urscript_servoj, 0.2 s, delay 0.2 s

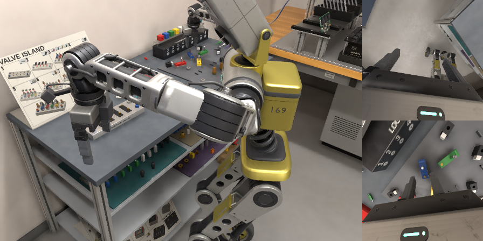R joints 84 91 -88 55 -95 75 30, 304 -755 99, 10 -23 -97, -91 -42 0, 36. L joints -14 124 29 94 124 -97 20, 385 383 317, 0 0 -100, 0 -100 0, 110. Torso joints 380. Base. Camera 103 933 805, 12 -80 -59, -99 -15 1
servoj([1.4702, 1.5957, -1.5276, 0.9610, -1.6633, 1.3032, 0.5181]) # right
rq_move(171) # right
servoj([-0.2524, 2.1697, 0.5001, 1.6482, 2.1663, -1.6919, 0.3436]) # left
rq_move(0) # left
set_torso([0.380])
set_base([0.000, 0.000, 0.0000])

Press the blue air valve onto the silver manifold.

servoj([1.4468, 1.5889, -1.5471, 0.9514, -1.6419, 1.2655, 0.5189]) # right
set_base([0.000, 0.000, -0.0002])
